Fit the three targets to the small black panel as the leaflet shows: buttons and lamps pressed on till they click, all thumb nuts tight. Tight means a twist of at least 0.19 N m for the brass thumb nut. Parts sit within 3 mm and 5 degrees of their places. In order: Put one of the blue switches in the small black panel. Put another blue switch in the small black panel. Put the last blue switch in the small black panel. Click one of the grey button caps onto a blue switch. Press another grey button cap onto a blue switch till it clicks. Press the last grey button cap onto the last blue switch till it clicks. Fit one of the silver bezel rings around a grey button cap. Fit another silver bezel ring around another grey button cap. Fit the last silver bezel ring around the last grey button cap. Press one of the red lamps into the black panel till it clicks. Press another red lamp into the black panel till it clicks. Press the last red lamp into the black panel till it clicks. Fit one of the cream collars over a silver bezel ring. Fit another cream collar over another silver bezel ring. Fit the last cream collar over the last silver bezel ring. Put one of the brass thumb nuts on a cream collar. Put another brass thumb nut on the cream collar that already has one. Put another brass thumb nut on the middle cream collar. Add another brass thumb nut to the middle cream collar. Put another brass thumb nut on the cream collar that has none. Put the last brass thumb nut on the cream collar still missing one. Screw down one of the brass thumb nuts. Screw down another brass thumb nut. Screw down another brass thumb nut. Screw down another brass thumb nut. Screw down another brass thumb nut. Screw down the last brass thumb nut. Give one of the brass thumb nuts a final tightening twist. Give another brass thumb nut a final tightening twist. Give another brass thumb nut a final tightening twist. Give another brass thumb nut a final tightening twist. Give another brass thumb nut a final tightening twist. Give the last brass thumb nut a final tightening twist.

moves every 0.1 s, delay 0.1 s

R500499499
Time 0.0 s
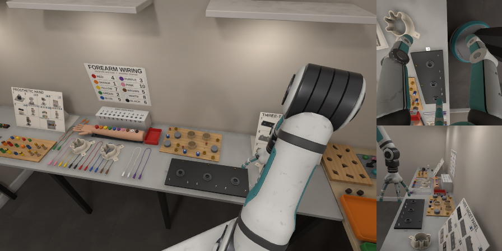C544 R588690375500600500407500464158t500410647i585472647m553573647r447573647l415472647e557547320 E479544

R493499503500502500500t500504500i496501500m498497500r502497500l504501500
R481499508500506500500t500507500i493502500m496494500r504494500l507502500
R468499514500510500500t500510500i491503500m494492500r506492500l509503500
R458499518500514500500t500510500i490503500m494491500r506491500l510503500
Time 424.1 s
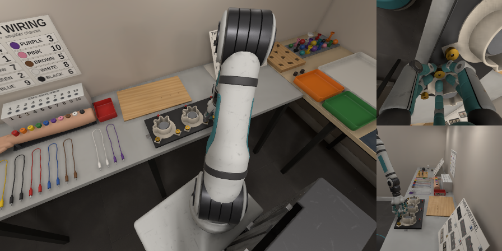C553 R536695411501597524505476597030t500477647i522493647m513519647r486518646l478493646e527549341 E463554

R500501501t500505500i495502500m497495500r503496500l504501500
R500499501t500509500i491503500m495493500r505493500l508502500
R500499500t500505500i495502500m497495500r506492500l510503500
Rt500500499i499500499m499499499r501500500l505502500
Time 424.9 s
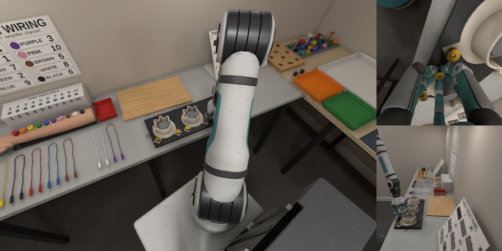C553 R536696412501597524505476597018t500483646i517495647m510514647r489514647l484496646e528550342 E463554

Rt500520488i472509480m482476480r518477480l526506481
Ri471509480m482476479r518477479
Rt500521487i471509479l527506480
Ri470509479m481475478r519476478l528506480
Rt500522486i470509478m481475477l528506479
Ri469509477m481474477r520476477l529506479
Rm480474476r520475477l529506478
R500499500501501500500t500523485i468510476m480473475r521474476l530506477
R500499500501507500500t500524484i467510475m479473474r521474474l531507476
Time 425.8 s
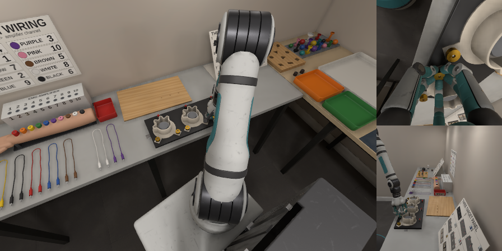C553 R536696412501597523505477597018t500483646i516495646m510513647r489513646l484496646e528550342 E463554

R500498500502514500500t500525483i466511473m478471472r522473472l533507474
R500498499502518500500t500526482i465511471m477471471r522472471l533507473
R500498499502519500500r521472472l534505473
R499498500502519499500t500525483
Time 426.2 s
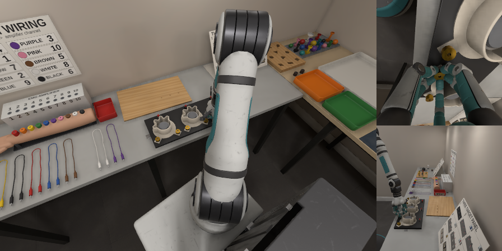C553 R536696412507597524528476593017t500484646i517495646m512512646r491514646l484497646e526550342 E463554

R499498500501518499500m475473471l534504474
R500498500501518499500
R500498500501519499500
R500498500502519499500i465512472m474474471l534502473
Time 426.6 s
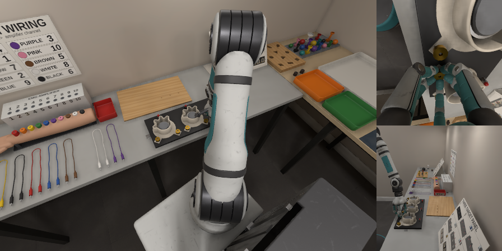C553 R536696412514597521551475582017t500484646i516494646m513512646r492515646l484497646e524550343 E463554

R499498500502519499500m473474471r518470472
R499498501502519499500
R500499501501518500500t501525483i466514472m470476471r515468473l527511478
R501500501501512500500t501525483i467515472m470476471r511472478l527514478
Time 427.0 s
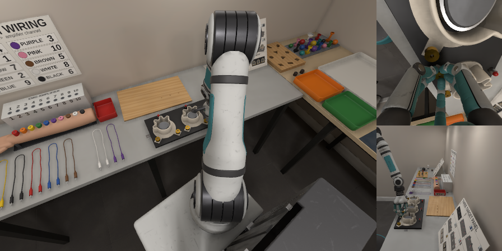C553 R536696412520596518571473565015t500484646i515493646m514510646r496513644l488490644e522551344 E463554

hold
hold
Rt501525482i468513473m475478474r512471476l529516475
R501500500500500500500t501525483m475478475
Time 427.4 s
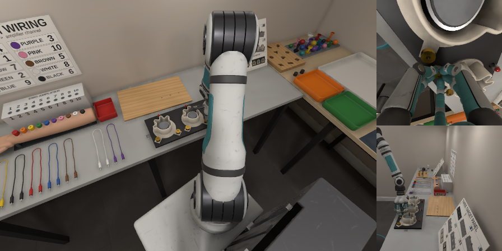C553 R536696412521596519573472563014t500484646i514495646m510510645r495513645l487490645e521551344 E463554

Rt501525483r511470476
Rt501525483i468512474r511469475l529517475
Rt502525483
Rt501521486i472510479m479479479r510472479l526514480
R502500500t501509495i487505493m490491493r505488493l512507493
Rt500499500i501500500m501500500r500500499l501500500
Rr500501500l500500499
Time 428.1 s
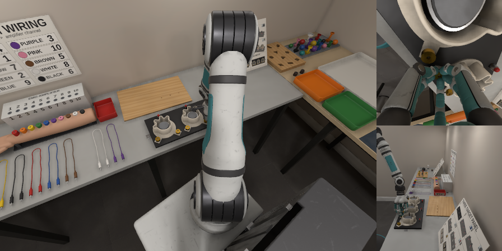C553 R536695412522596519572471563014t500484646i514495646m510510645r494513645l486491646e521551344 E463554

R502500500t500499500m501501500r499501500l500500499
Ri500500499m500502500r499501500l500500499
Rt500499499i501500499m501503500r498503500l499500499
Rt500497499i503500499m502505500r497505500l497500499
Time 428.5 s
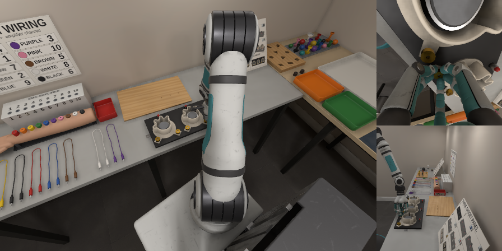C553 R536695412521596519573472563017t500482646i516494646m511511645r494514645l484489646e521551344 E463554

Ri503500499r496505500
Rr498503501l497500500
Rt500499500m502504502r499501501
R501497498499497501500t500495501i506498501m505510503r496503501l494500501
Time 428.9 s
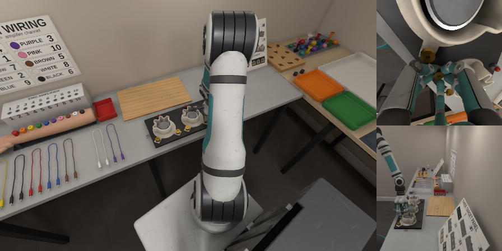C553 R536696412521596519573472563024t500479645i519494645m512513644r491519645l481489645e521551344 E463554

R501494497498492502500t500493501i508497501m507514503r494505501l492501501
R500487495498488502500m507515503r494504501l493501501
R499481495498486502500m507514503r495503501l495501501
R499485496499489502500t500498500m503507502
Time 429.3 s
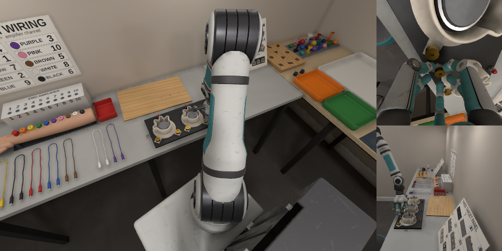C553 R536692411517597519564475572041t500472646i526492646m518525646r485522646l474490646e522547339 E463554

R499494498m499498500
Rm497495499
hold
R500499499m499498499r500499500l500501500
